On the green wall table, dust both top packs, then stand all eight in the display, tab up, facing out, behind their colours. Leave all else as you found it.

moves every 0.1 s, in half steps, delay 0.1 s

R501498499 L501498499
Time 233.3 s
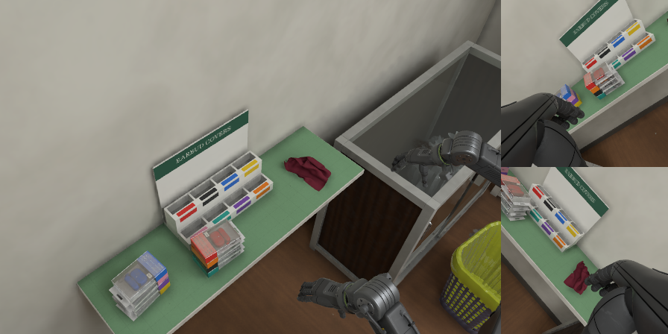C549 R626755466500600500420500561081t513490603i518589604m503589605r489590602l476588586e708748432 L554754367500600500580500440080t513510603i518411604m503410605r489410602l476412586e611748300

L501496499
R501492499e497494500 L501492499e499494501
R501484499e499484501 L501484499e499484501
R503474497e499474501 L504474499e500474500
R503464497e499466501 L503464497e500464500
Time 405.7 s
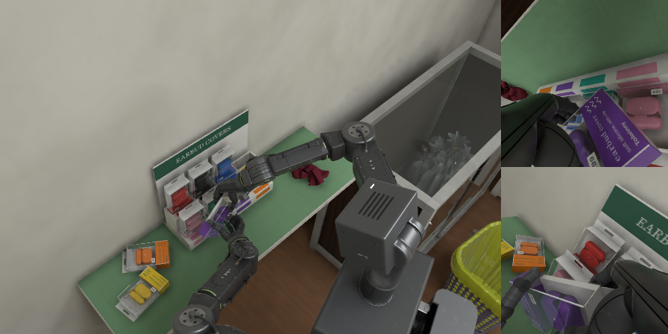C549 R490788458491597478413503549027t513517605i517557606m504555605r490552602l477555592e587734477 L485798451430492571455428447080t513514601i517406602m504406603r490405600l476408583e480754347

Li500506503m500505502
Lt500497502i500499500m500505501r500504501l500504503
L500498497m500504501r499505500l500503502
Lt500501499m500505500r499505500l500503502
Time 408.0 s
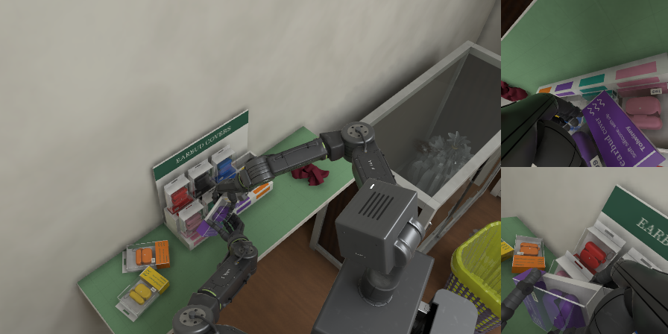C549 R490788458491597478413503549032t513515605i517560606m504558606r489553602l478556592e586734477 L485798451430492571455428447080t514514602i518409604m503414606r489414602l476416588e480754347

Rt500490499i500514499m500514499r500513501l500516500
Rt500488499i500516499m500516499r500517501l500515500 Lr500503501l500498499
Ri500510500m500512500r500514500l500509499 Lt500484504i500509503r500504501
Rt500496500m500506500 Lt500483504i500510503m500504501
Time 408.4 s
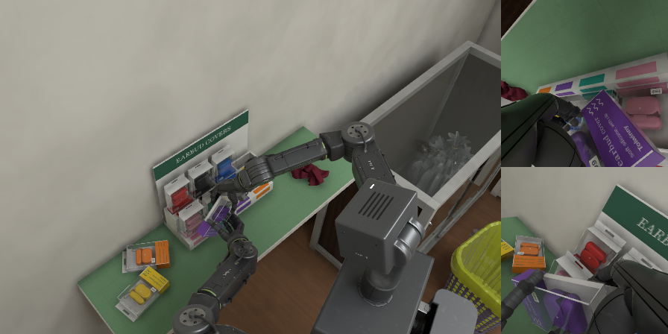C549 R490788458491597478413503549053t513506604i517573605m504571605r489567603l477573592e586734477 L485798451430492571455428447080t513512603i518410604m504414605r489414602l477418589e480754347

Rl500503499 Lt500482504m500505501
Ri500499500l499504499 Lt499480504i500511503
hold
Lt499478504i500511503m500506500l499500500
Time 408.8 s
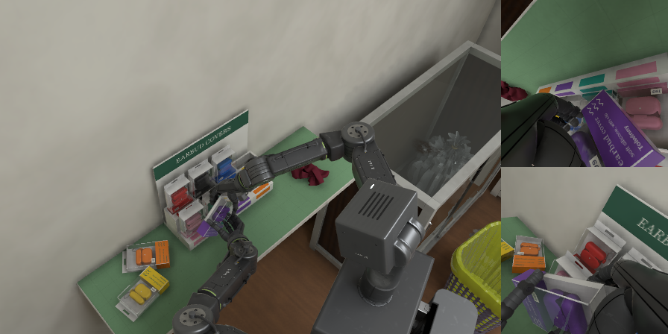C549 R490788458491597478413503549063t513502604i517577605m504576605r489577602l477577591e586734477 L485798451430492571455428447080t513512603i518411604m504414606r489414602l477417589e480754347

R502496496 Lt499477504i500511503r501505501
hold
R502494496
R504488499501504501500
R506476500503510503500
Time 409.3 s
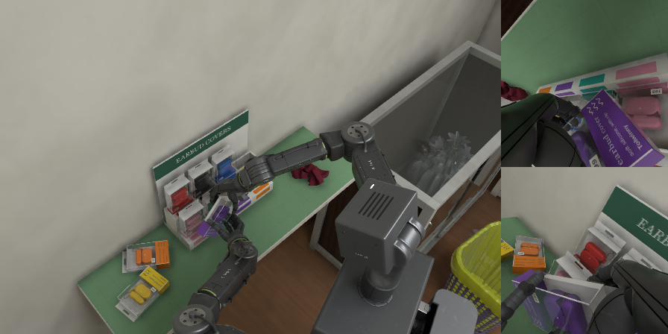C549 R490788458491597478413503549062t513502604i517576605m504576605r489577602l477578591e586734477 L485798451430492571455428447080t513511603i518411604m504414606r490414602l476418589e480754347

R510458502504514504500
R514442503506516506500
R517430503504516507500 Li500512504m500507501r500505501l501498499
R518420505503516506500e520470503
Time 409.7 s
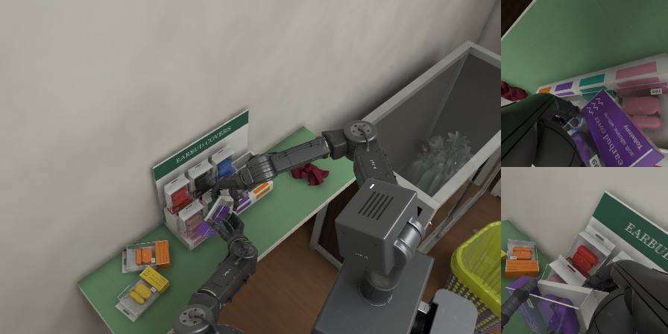C549 R491782459488597481416501555062t513502604i517576605m504576605r489577602l477578591e588732478 L485798451430492571455428447080t513511603i518411604m504414606r490414602l476418589e480754347

R511422500503512503500 L502502493504494493500
R496430490503502500500 L497508486512486483500m500506500l500501500
R471458472500490497500t500501500i500499500m500499500r500499500l500499500 L496514479519480474500
R444494453499480499500 L495518477523476469500l499500500
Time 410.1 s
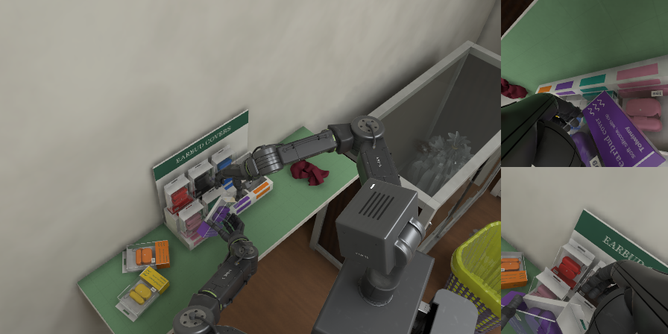C549 R493770459484597483420497561062t513502604i517576605m504576605r489577602l477578591e590728478 L485799451428493569454430445080t513512603i518410604m504415606r490415602l477417588e480755346

R429522443494474500500t500502500i500498500m500498500r500498500l500499501 L498520477526474469500l499494497
R424534440494472503500 L499522479528474468500
R431530445493472504500t500504500r500498500l500498501 L500518480528474468500
R442524451494474506500t500502500i500499500m500499500 L502514484528474468500
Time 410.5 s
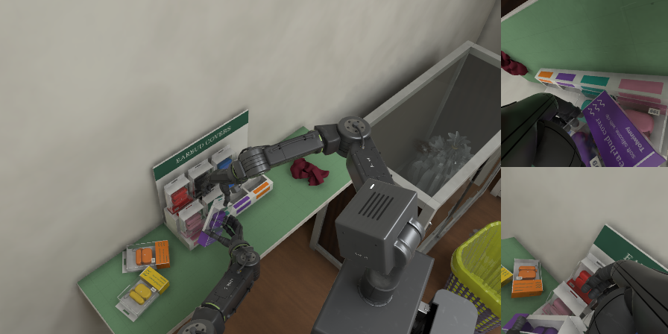C549 R482771452487597479413499550059t513503604i517575605m504575605r489575602l477577591e579729477 L484802447418498557452447430080t513512603i518410604m504415606r490415602l476413586e483765342

R458516462494480506500 L500506489529476470500e526542489
R477508475 L499500493532476470500e524536493
Re489498497 L494494494532478470500
L493488496532478470500
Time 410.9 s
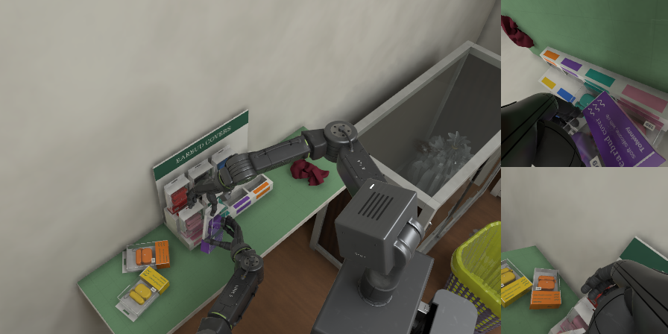C549 R474774445488596475408499539056t513505604i517574605m504574605r489574602l477575592e572731475 L483804445411506545456469416080t513512603i518410604m504415606r490415602l476412586e487773339

L490486493533478471500
L489490488535480472500
L489494486530484479500
L492496488520490486500
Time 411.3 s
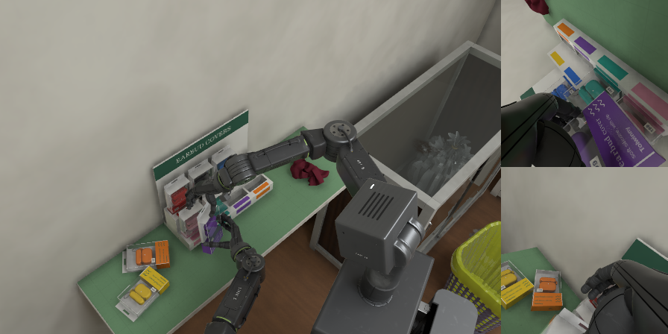C549 R474774445488596474408498538056t513505604i517574605m504574605r489574602l477575592e571730475 L482803444408515535463492407080t513512603i518410604m504415606r490415602l476412586e491778338

hold
hold
hold
hold
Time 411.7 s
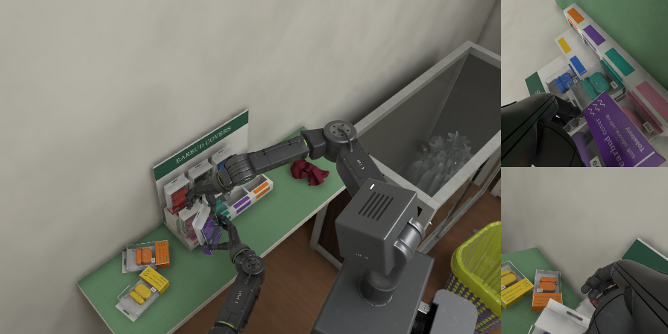C549 R474774445488596474408498539056t513505604i517574605m504574605r489574602l477575592e571730475 L481803443407518533467503406080t513512603i518410604m504415606r490415602l476412586e492780336

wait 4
R502526496
R503552494503500500500
R506562494 L501498499
R507554493t499504500i500497500m500497500r500497500l500498500 Lt500477504i498513503m501505500
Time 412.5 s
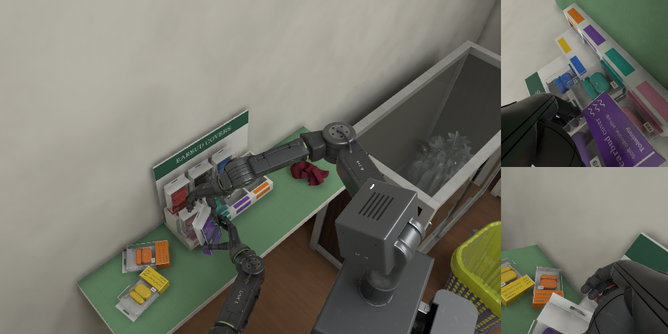C549 R474779445488596475408498539056t513505604i517574605m504574605r489574602l477575592e571732475 L481803443407518533467503406080t513512603i518410604m504415606r490415602l476412586e492780336

R509538495t499506500i500495500m500495500r500495500l500495500
R510528493i501495500m500495500r500495500
Rt500505500i501495500m500495500r500495500l500496500
Rt500504500i500495500m500495500r500495500l500495500
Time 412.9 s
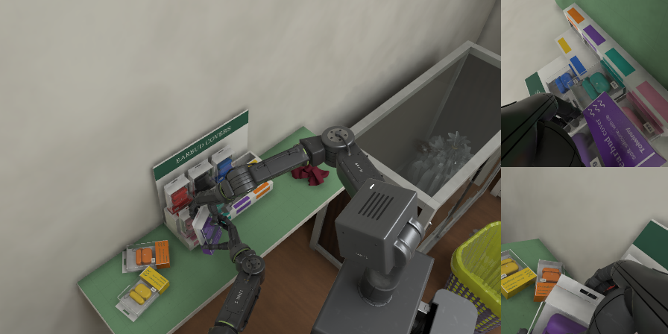C549 R475786444488596475408498538047t512510604i518569605m504569605r489570602l477570592e572736475 L481803443407518533467503406080t513513602i517411604m504416606r490416603l476412586e492780336

R503502497t500504500i500495500m500495500r500495500l500495500
Rt500504500i500495500m500495500r500495500l500496500
Rt500504500i500495500m500495500r500495500l500496500
Rt500504500i500495500m500495500r500495500l500495500
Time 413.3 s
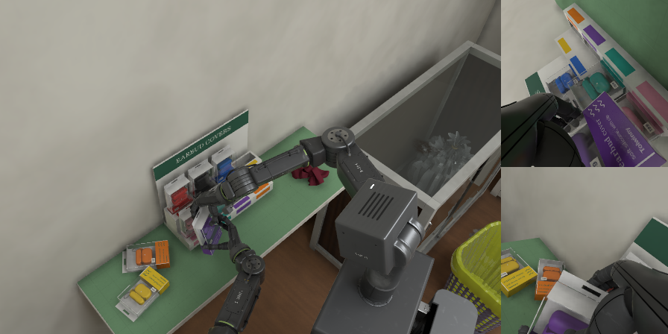C549 R475787444488596475408498538036t512515604i518563605m504564605r489564602l477565592e572736475 L481803443407518533467503406080t513513602i517411604m504416606r490416603l476412586e492780336

Ri500495500m500495500r500495500
Rt500504500i500496500m500495500r500495500l500495500
Rt500499500i500495500m500495500r500495500l500501500
Ri500495500m499500500r500500499
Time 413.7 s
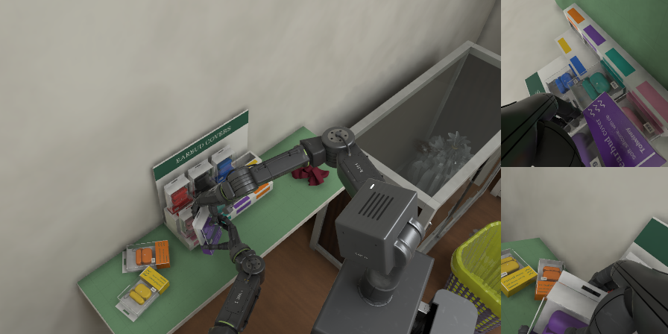C549 R475787444488596475408498538030t512516604i518558605m504558605r489559602l477561592e572736475 L481803443407518533467503406080t513513602i517411604m504416606r490416603l476412586e492780336

Rt500502500i500499500m499500500r500499500l499500500 Lt500488503i500506502m500502500r500501500
R500500497t501513498i500498499m500499499r500499500l499500500 Lt499500500i500499500m500500501r500500501
R499502496t502521495i499493497m500495498r500498500l500499500 L503496497t500501500m500499500r500499500l500499499
Rt502525494i499489497m501493498r500496499l500498500 Lt500502499i500498499m500499500r500499500l500498499
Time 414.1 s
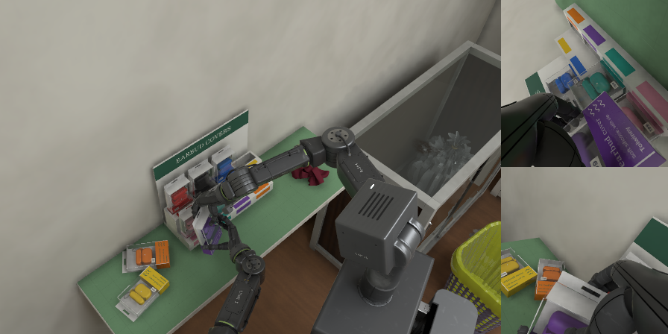C549 R475787444488596475408498538029t512517604i518557605m503558605r489559603l476562592e572736475 L481803443407518533467503406080t513514602i517410604m504415606r490415603l476412586e492780336

R502500496t502522494 L517494492t500501500i500497499m500498500r500498500l500497498
Rt501522494i500487497m501492498 L540490484t500502499i500496498m500497500r500497500l500497498
R504498496r501496499l500499500 L570486475t500505497i500489494m500490496r500490496l501495496
Rl500498500 L598480464t500508495i500487491m500487493r500488494l498488489e520520495
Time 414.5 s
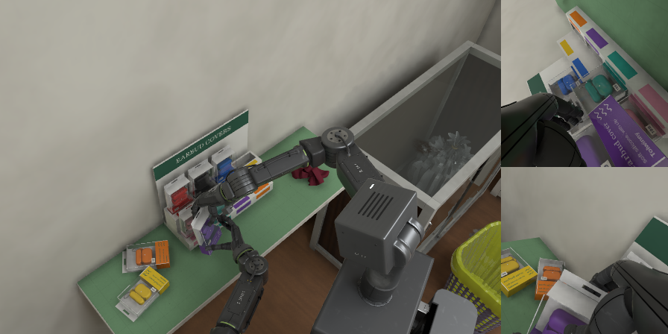C549 R475787444488596475408498538026t514518604i517557605m504557605r489557602l477560592e572736475 L484802442407518533467503406080t513516601i517409603m504413606r490412603l477410584e493780336

R504496496 L606478460t501511492i500482487m499485491r500482489l497486486
L597480463t500509493i500488491m499488492
R514492509501504504500 L577484468503500494500t500497502i500504502m499502501r500502501l501500500
R529482530503510514500 L562486469509500486500t499497502i500503502m500499500r500502501l500499499e533534480
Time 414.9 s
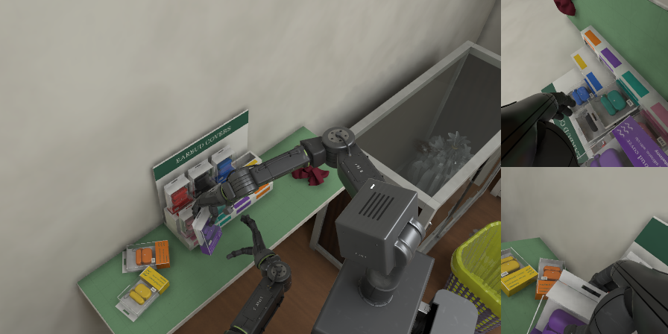C549 R476787444488596475408498539026t514518605i518557605m504557605r490557602l477559592e572736475 L500799436407518533467503406080t513528593i517392592m503396596r489394592l475398574e496784335

R550470555502520523500 L535490467516500473500t500497501i500505503m500501500r500500499l501501501e528534462
R569458572502526528500 L499494465521500467500t499502497i500499498m500496497r500496497e510526446
R580450581504528530500 L457500461522498459500t500500499i500501501m500499500r500499500l501502502
R584444585505528528500 L419506459522496457500
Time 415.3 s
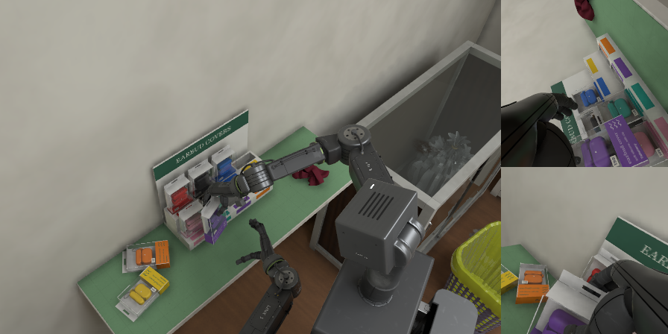C549 R483782453473594479414486548026t514518605i518557605m504557605r490557602l477558592e584736477 L505798431411529535468515407080t513525595i517397595m503397596r489396593l476399575e500789330

R581442588507526524500t499523493m500494498l501498500 L393510458521492455500t500497503i500503503m500503503r500504503l501503503
R576438591507526521500 L375510459521490455500t500499501i500501500m500501500l500502502
R569436595507524519500 L368510460519486457500t500496502i500504502m500503501r500504502l500503503e460476438
R564436599507524516500 L366508462517484457500t500500499m500503502
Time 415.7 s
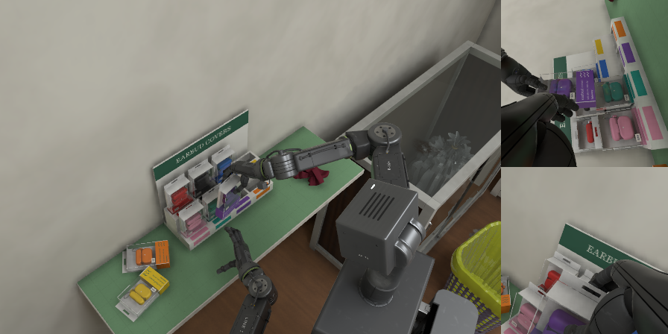C549 R496772469457590488425473560026t513518605i518557605m504557605r490557602l477558592e604733477 L488800425419547536478533408080t513522597i517399597m503398598r489399596l476402578e495788318

R556446605508526514500 L368506466514480456500t500497502i500501501m500501501
R550464610511528512500 L372506467511478456500t500494503i500503502m500502501
R533504596511526509500 L378506470511476456500t500500501i500501501
R517556564510520504500 L383504470509476458500t500498501m500502501
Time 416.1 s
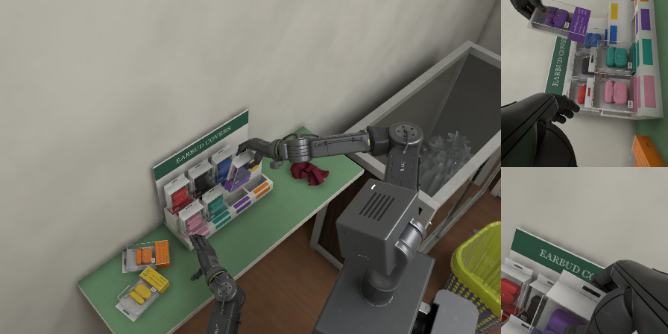C549 R505764487449586499437464569026t513518605i518557605m504557605r490557602l477558592e617730474 L466802420430564532498543410080t513518599i517402599m503401600r490401597l476404580e489784310

R501596530506514503500 L393504472507474458500t500492503i500505502m500504501
R493614507 L403504474504472458500t500501499i501500499m500499500e470468506
R490610498 L414506477502470459500m500499500e471470514
R493594496501500499500e466524508 L424506481501470460500t500505498i500497499
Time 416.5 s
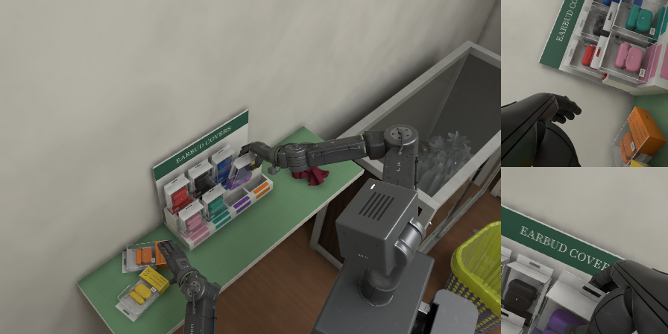C549 R505779493448585505443461572026t513518605i518557605m504557605r490557602l477558592e616732474 L449804416443579524522543413080t513516600i518405600m503403600r490401597l476404580e485780309

R496568496 L434506483498470460500i500498500
R499536496 L441506485497470462500t500501500
L449510488497468462500
L458514488494468462500
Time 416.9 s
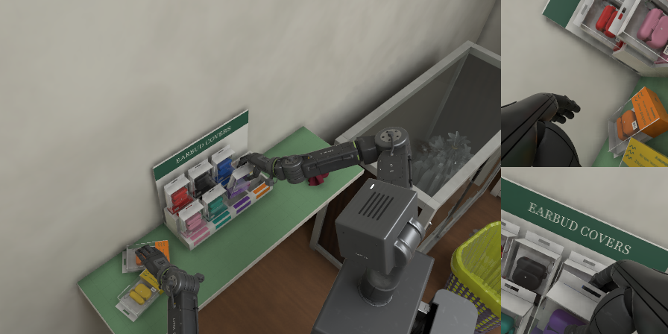C549 R504790493448585505443461572026t513518605i518557605m504557605r490557602l477558592e612736475 L438806413459590515546535418080t513519599i518402599m503401600r490401597l476404580e481775312

L465516489494468462500
L470518492492468463500
Rt498522493 L478518494492468463500
L482522495491468464500
